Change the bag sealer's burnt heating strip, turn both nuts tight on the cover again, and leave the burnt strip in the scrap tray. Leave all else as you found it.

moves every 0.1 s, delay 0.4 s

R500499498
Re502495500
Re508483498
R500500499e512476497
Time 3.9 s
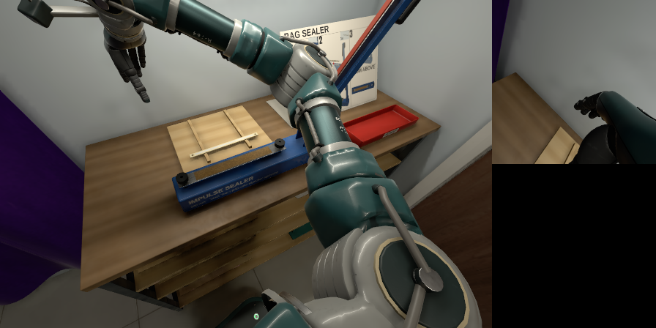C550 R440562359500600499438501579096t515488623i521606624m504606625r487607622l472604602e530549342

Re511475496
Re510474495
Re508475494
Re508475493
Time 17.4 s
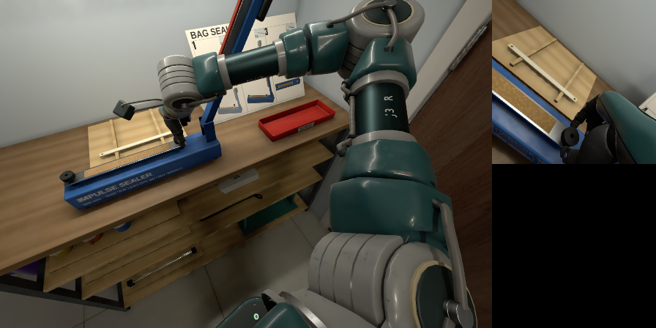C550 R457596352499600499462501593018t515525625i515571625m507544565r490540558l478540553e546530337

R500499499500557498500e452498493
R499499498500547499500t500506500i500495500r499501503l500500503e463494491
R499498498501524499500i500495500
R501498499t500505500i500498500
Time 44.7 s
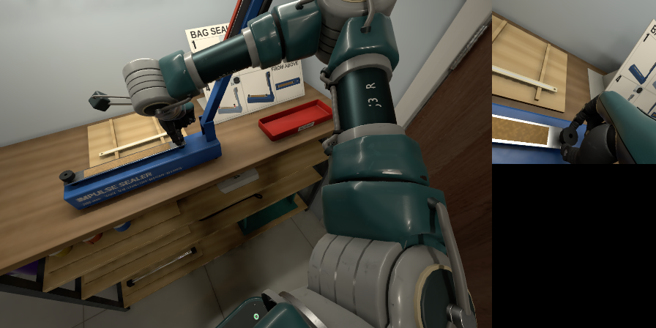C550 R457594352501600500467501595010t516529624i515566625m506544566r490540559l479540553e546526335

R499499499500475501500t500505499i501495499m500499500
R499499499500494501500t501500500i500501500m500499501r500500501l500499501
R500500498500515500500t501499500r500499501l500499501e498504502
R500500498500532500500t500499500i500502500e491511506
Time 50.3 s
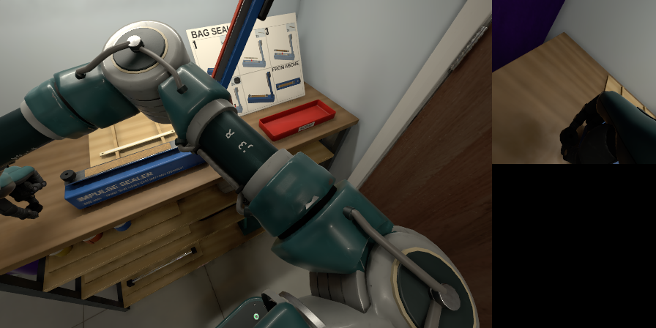C550 R384605301500600500449500586010t515530624i516565625m507545563r490543556l478542551e473540312

R501506500e499512501
R501502500
hold
hold
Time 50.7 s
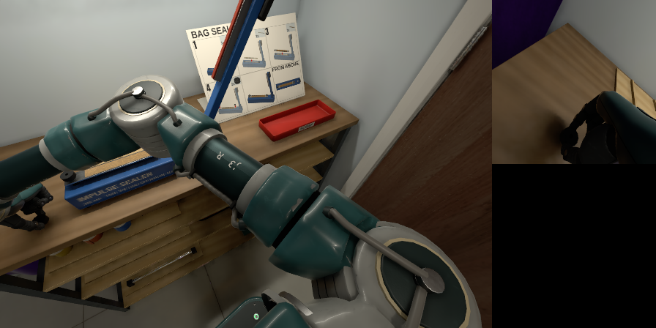C550 R382614300500600500451500587010t515530624i516565625m507545563r490543556l478542551e470551312

hold
Rt502515495
R501500500
hold
Rt502517495i502483494
R501499499t502518495i503481494
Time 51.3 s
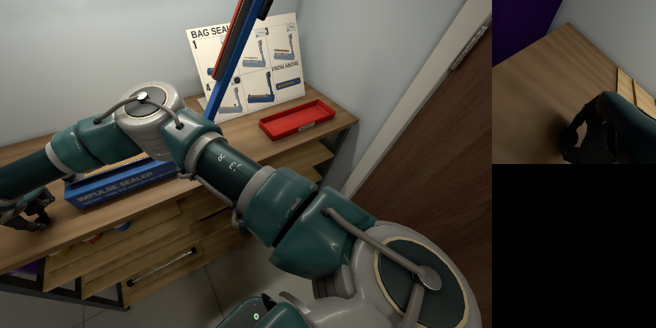C550 R382615301500600500451500587010t515530624i516565625m507545563r490543556l478542551e470552312

Rt502519494
Rt501514496i502486496
Rt500505499i499495499
Rt500499500i499500500
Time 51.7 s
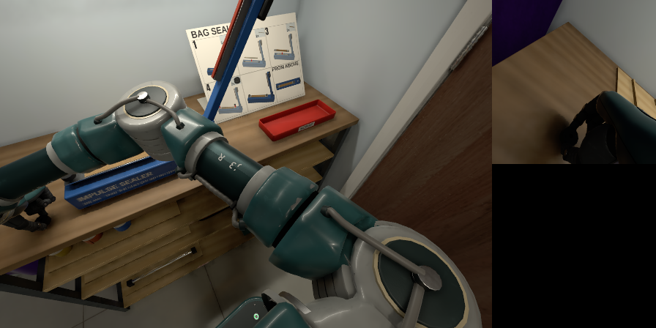C550 R382615301500600500451500587010t516530624i515565625m507545563r490543556l478542551e471552312

Rt500499500i500501500
Rt500498500i500502500
Rt500498500i500502500
Rt500497500i500502500
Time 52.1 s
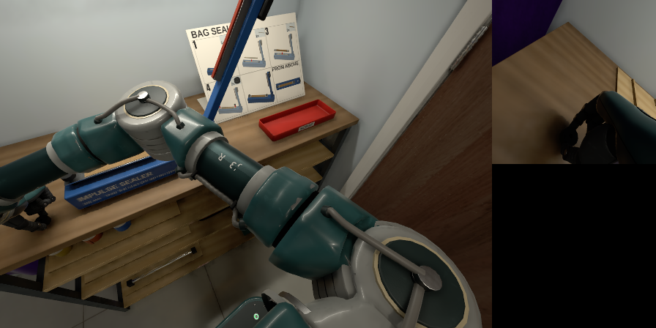C550 R382615301500600500451500587012t516529624i515566626m507545563r490543556l478542551e471552312

Rt500497500m500499503r500499502l500499501
Rm500499506r500496504l501497503
Ri500501500m500500506r500499505l500498505
R501498499t500498500i500502500m499500506r500499503
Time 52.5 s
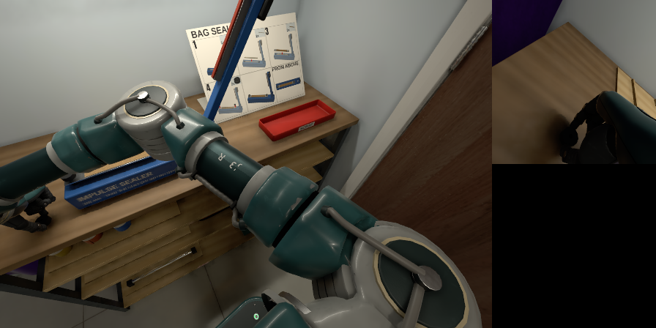C550 R382615301500600500451500587015t516527624i515568626m507545563r490543556l478542551e471552312

R501491499500501500500t500494500i500505500m499500505r500501504l500500502e499503500
R501482500500502500500i500505500m500499503l501500502e500505501
R503475503500505500500m500500502r500500503e500504501
R506472506500509500500m500500502l500500502e500495500
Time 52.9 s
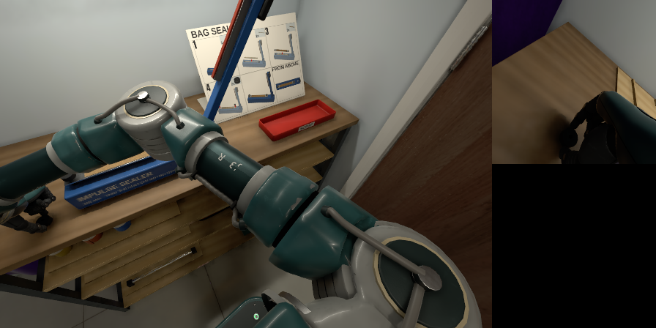C550 R382615301500600500451500587018t516524624i515570626m507544569r490541560l478539555e471552312

R512469512501514500500r500500502l500500502e503488502
R517467518501519500500r500499501
R522466524500524500500r500499501
R523465527500526500500l500500501
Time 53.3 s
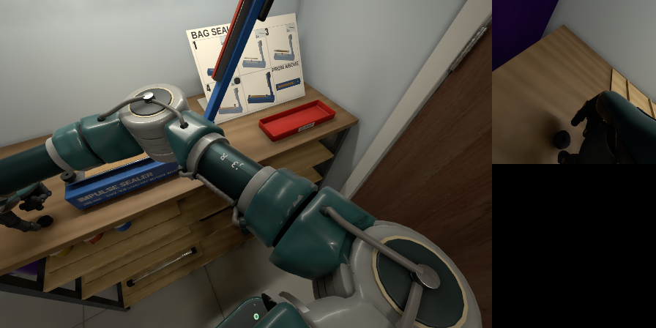C550 R384606302500600500458500591025t516519624i515575626m506543574r490541564l479539558e471553313

R522468524500523499500e506477501
R519474520500518499500e507478501
R516485516500513500500e506487503
R512497512500509500500
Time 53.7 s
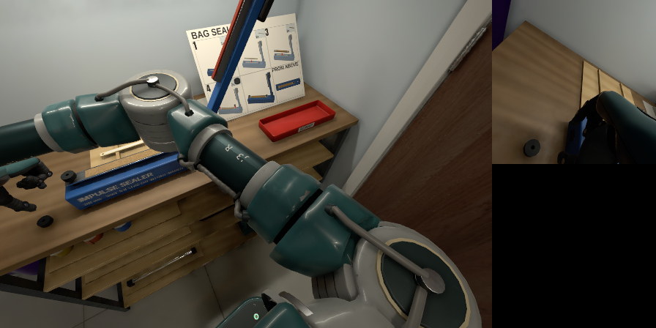C550 R392592312499600500489500599026t516518624i515576626m506543574r490540566l478539559e474546315

R507508507500505499500
R502512502500503499500
R500509499
hold
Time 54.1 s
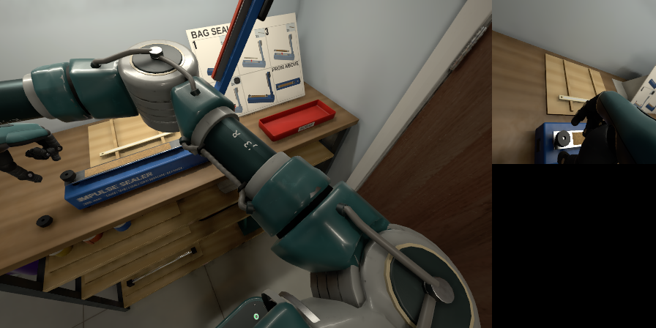C550 R398585319500600500510500600026t516518624i515576626m506543574r490540566l478539560e476539316

R501500499
hold
R500500499500501501500i500499500
R500502499500506501500t500505500i500494499m500500499l501500499
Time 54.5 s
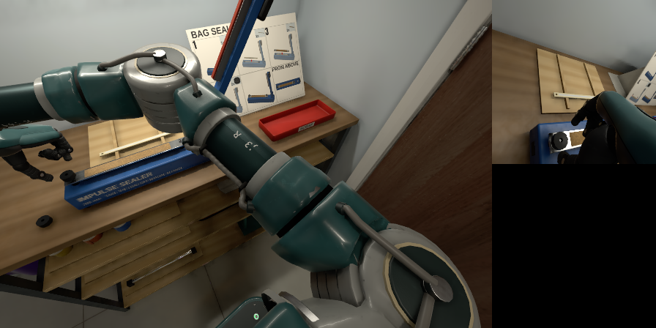C550 R399588320501600500512500599026t516518624i515576626m506543574r490540566l478539560e476541316

R500505498500511500500t500501500i500498500m500501500l501500500
R501509498500513499500
R501511498500513500500t499499500m500500501
R501513499501509500500
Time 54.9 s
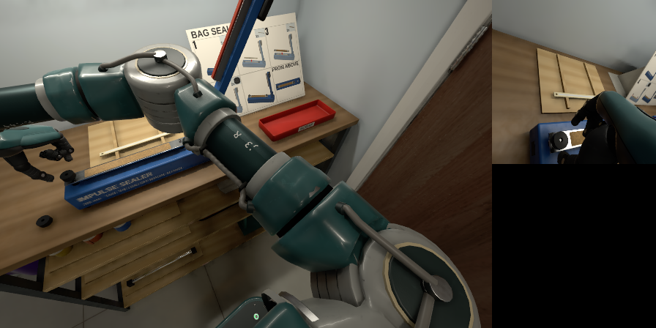C550 R399588320500600500514500599025t516519624i515575626m506543574r490540566l478539560e476541316

R500513499
R500508499
hold
R501500499
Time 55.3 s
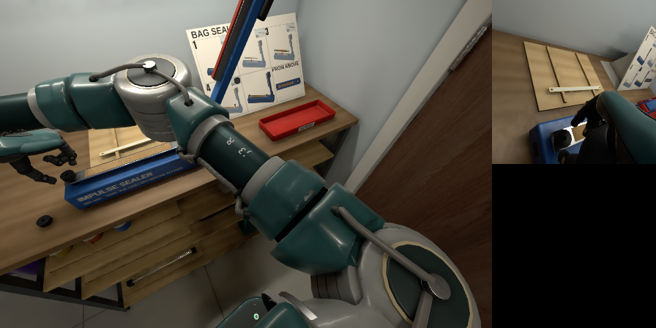C550 R399592320500600500532500595024t515520624i515574626m506544574r490540566l479539560e472545313

hold
Rt500503500i500496500
Rt500505500i500494500
Ri500494500
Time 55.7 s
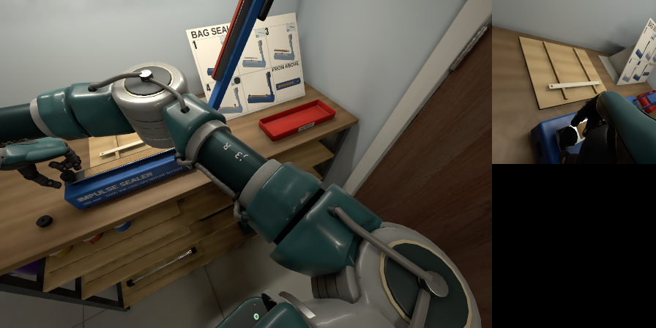C550 R399596320500600501533499594023t515520624i515574626m506543575r490540566l479539560e472546313

Rt500504500i500494500
Rt500504500i500495500
Rt500504500i500498499
Rt500499500i500496499
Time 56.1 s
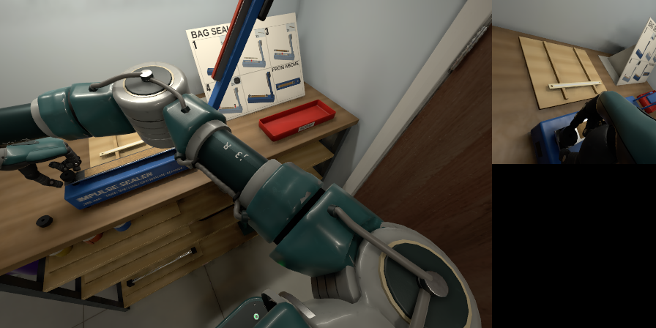C550 R399596320500600501533499594017t515524624i515568626m506543575r490540566l479539560e472546313

Rt501506498i501489497m500500498r500500499l500500499
Rt501514496i502482495m500500497r500500497l500500498
Rt502522493i504475491m500500497l500500497
R500499498500496500500t503524492i505474490m500500497r500500497
R500499498500477500500m500500497r500500497l501501497
R499499499499456500500t503522493i501475490m500500497r500500497
R499499499499444500500t508522493i496474489m500500497r500500497l501501498
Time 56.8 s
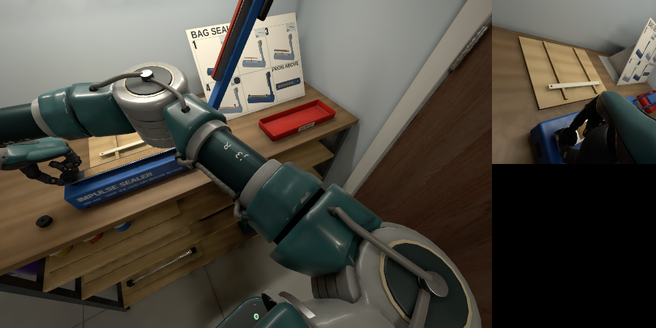C550 R399596320500600501533499594010t515528624i515564625m506543572r490540563l479539557e472546313

R500499498500442500500t510519494i498478491m500500497r500500497l500500498
R501499498500442501500t506515496i503483495m500500497l500500498
R500499497500443501500t502511497i502486496m500500497r500501498l500500498
R499499497500445501500t500509497i502487496m500500497l500501498e534516520
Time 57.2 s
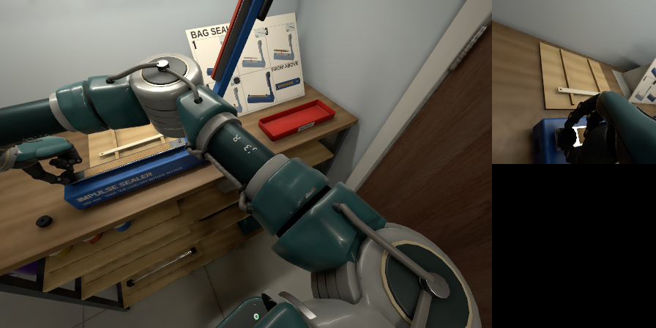C550 R399596320500600500491500600009t511529623i515564625m506543569r490540560l479540555e483543323

R499499497499448500500t499505499i502489497m500501498e527511514
R499499497499464501500t499504499i502490497r499501499e516501507
Rt499507499i502485496l500501500
R500499497t501511497i503483495r499502499
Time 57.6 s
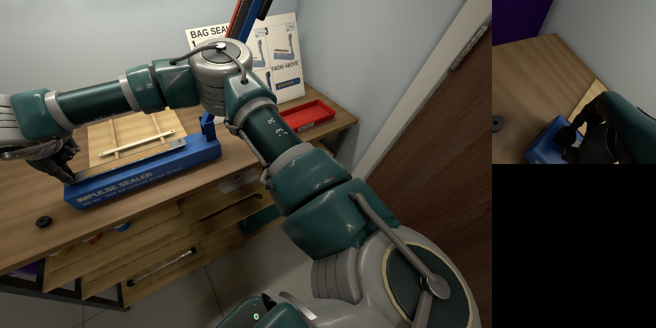C550 R399595320500600501421500561010t518529624i515565626m506544565r491541557l479540552e499546333

R500499497500500500500t502513497i503482495
R500500499t502511497i503484495
hold
hold
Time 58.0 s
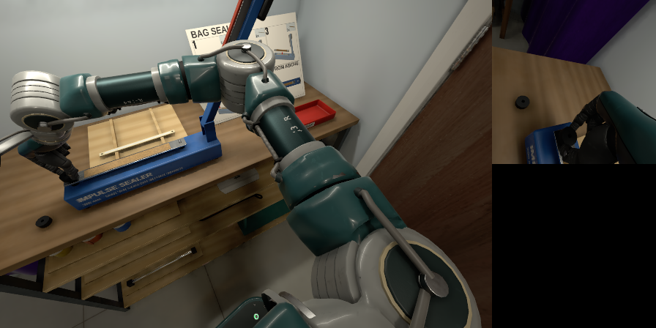C550 R399595320499600500403499524011t515528624i515565626m506544563r490542556l478541551e504546335

hold
R500500499500500500500
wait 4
R500499497500503500500t500507499i501492498
R501499496499508499500t500501500i500499500
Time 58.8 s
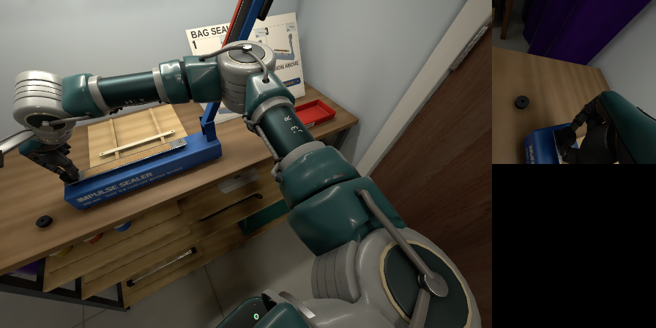C550 R399596321499600501403499523011t516528624i516564626m506544563r490543556l478542551e504546335

R501500495499525499500t500499500i500501500e489504496
R501500496500542499500t501498500i500500499e479502491
R500500497500552500500t501497500i500500499
R500500498501556500500t501500500i500498500
R500499499501557500500t500498500i500501500
